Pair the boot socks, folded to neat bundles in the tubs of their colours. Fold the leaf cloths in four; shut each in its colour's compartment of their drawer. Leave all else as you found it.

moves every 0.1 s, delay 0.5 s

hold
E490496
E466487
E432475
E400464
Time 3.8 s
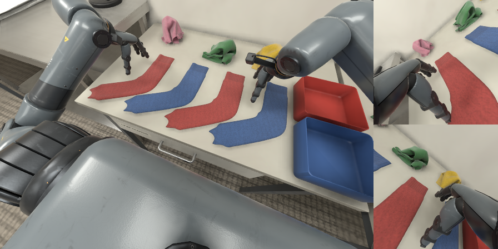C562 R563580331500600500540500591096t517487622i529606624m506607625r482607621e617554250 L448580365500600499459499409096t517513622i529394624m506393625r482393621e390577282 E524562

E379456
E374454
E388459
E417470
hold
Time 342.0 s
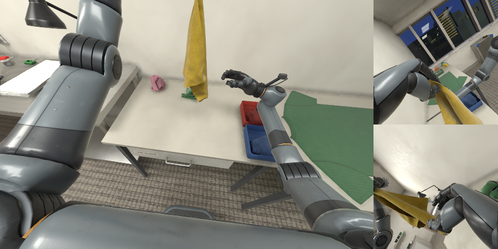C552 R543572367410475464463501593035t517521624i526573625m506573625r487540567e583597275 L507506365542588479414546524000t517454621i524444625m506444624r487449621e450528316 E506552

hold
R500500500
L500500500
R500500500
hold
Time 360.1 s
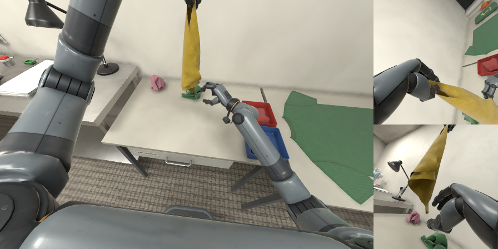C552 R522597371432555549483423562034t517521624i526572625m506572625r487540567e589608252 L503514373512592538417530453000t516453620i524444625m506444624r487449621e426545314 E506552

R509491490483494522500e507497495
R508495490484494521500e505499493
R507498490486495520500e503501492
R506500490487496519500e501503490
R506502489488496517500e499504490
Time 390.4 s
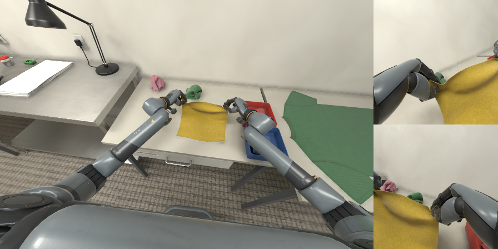C552 R554621372453573549510449586000t519548620i524558624m506551621r486543556e605598246 L495621384550580534475551417000t516453620i524444625m506443624r487449621e418607274 E506552

R497512483505500498500 L497512483504502498500
R497514483504500498500 L496514484505502499500
R497514484504500499500 L496514484504501499500
R497514484504500499500 L497515484504501498500
R497514483504500499500 L497514484503502498500
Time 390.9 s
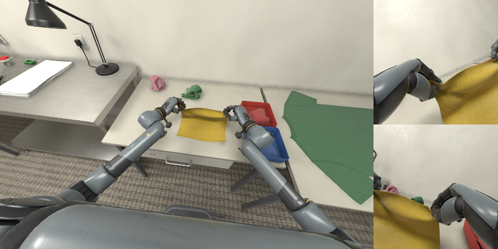C552 R552622362455567559508437577000t519548620i524558624m506551621r486543556e596608231 L493622374556572541475562426000t516453620i524444625m506443624r487449621e414610262 E506552

R497513484 L497514485502502499500
R497512484501501499500 L497513485501502500500
R497513484 L497513485501502500500
R497513485501501499500 L497513486
R498514485 L497514486501501500500
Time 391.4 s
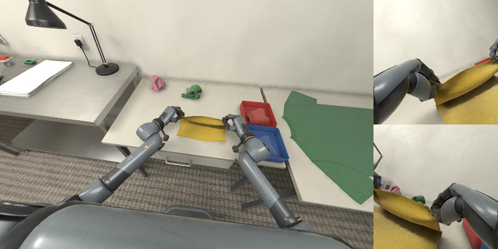C552 R551630353457563564507431572000t519548620i524558624m506551621r486543556e587613220 L491630365560567545475569432000t516453620i524444625m506443624r487449621e412612252 E506552

R497513485501501499500 L497513486
R497512487 L498512487500501500500
R497511488 L498510489
R498508491 L498508491
R499506494 L499506494
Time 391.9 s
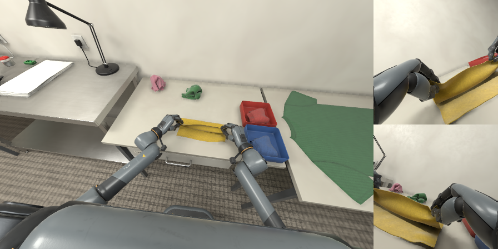C552 R549636345459562567507429570000t519548620i524558624m506551621r486543556e579615211 L490637357561565545473570434000t516453620i524444625m506443624r487449621e410612245 E506552

R500503497 L500503496
L500501499
hold
hold
hold
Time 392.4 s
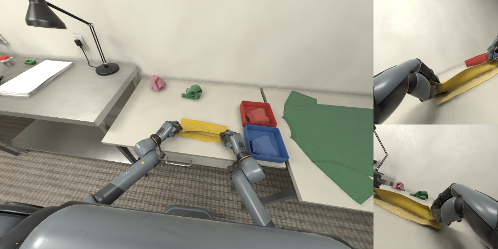C552 R548642339460562567507429570000t519548620i524558624m506551621r486543556e573615205 L489642351562565544472570435000t516453620i524444625m506443624r487449621e409611240 E506552

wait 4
Rt502522487i499483493m500491495 Lt505476487i498519491m500510495
Rt500510495i499490496m500497499r500499504 Lt503489495i499511495m500505497r500496500
Rt498493501i500499499m500505502r500499505 Lt502506502i500500499m500499500r499492500
Rt498486503i500503500m500509503r500497507 Lt501513503i500496500m500497500r499492500
Rt497484504m500511504r500498507 Lt501515503i500496500m500497500r499494500
Rt497485503i500502501m500510503r500499505 Lt500512502
Rt499495501m500502501 Lt500504501
Rt500501500
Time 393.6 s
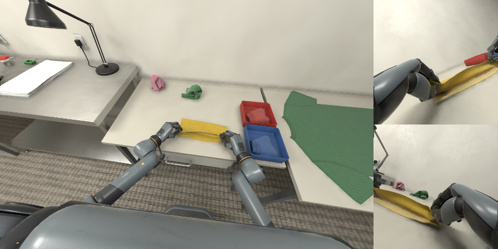C552 R548643338460562567507429570000t519548620i524558624m506551621r487542557e573615204 L489643351562565544472570434000t516453620i524444625m506443624r487448621e409611240 E506552

Rt501500500i500502500m500501500 Lt500501500i500497500m500497500r500497500
Rt500499500
hold
hold
hold
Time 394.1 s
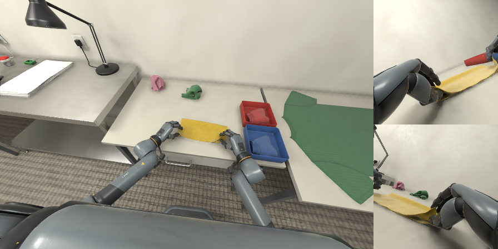C552 R548643338460562567507429570015t516530624i525561625m506562625r487540566e573615204 L489643351562565544472570435013t517469624i525439624m506440625r486439621e409611240 E506552

R499500499 L500499499501501499500
R499499497501500500500i500501500 L499499497
R499499494 L498499495501500499500
R499499490501500500500t500499500m500501500 L497499491501500499500t500501500i500499500m500499500r500499500
R499499486502499500500 L496499486502500499500
R500499484501500500500t500498500i500502500m500502500 L494499484t500502500i500498500m500498500r500498500
R500499484 L493498485500500500500
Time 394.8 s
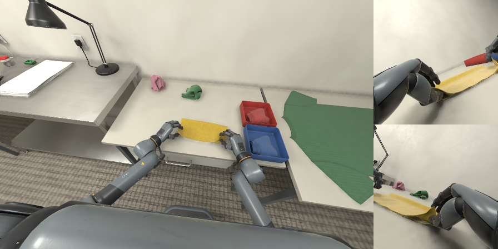C552 R548643338460562567507429570016t517530624i525563625m506563625r487540566e573615204 L489643351562565544472571435017t517470624i525437624m506437625r486437621e408611240 E506552

R499497486498501499500t500497500i500503500m500503500 L492497487499500501500t500503500i500497500m500497500r500497500
R498494488497501498500 L492495489498499502500i500498500m500498500
R498491489497502498500t500497500i500503500m500503500 L491493490497499502500t500503500i500497500m500497500r500497500
R498490489497502499500 L491491490497499502500
R498489490497501499500t500497500i500503500m500503500 L490490491498499502500t500503500i500497500m500497500r500497500
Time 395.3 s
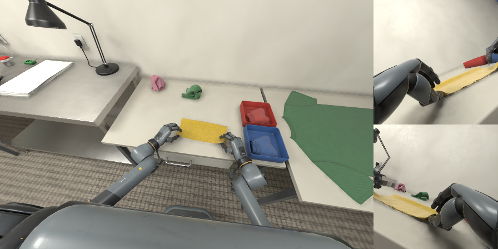C552 R547642332460561569506427568018t516529624i525564625m506564625r487540566e571613199 L487642345563563545473573437019t517471624i525436624m506436625r486435621e407610234 E506552

R498489491497501499500 L491489493498500502500r500498500
R498490493498501499500 L492490496498500501500t500502500r500498500
R499491496499501499500 L493492497498499501500m500499500
R500493498 L496495498
R500497499499500500500
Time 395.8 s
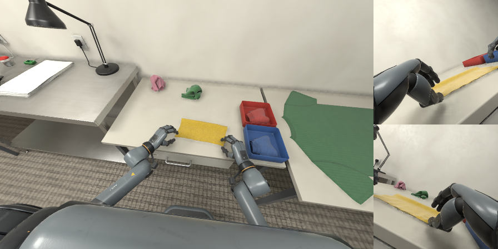C552 R547639326463565567507430571026t516526624i525568625m506568625r487540566e570610191 L482639339561566544472569434026t516474624i525432625m506432625r486432621e403607228 E506552

hold
hold
hold
R496497505498497498500 L495498500
R491493510496494496500 L491496500499500501500
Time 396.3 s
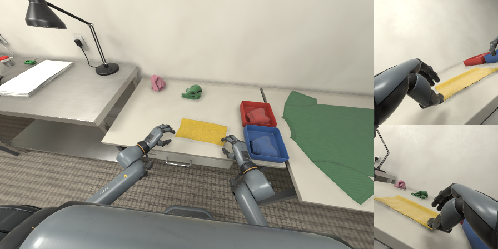C552 R546634322465568565507433574030t516524624i526570625m506570625r487540566e571607187 L478635336558569542471567431031t516477624i526430625m506429625r485429621e399603224 E506552

R487490515494490495500 L488495501
R484489518492487493500t500499500i500501500e568487548 L486494502498500502500
R483489519491486492500e570478560 L485493502498500502500
R483490520491486492500e561471565 L485493503498500502500
R482492519491486493500e549466567 L486493503498500502500
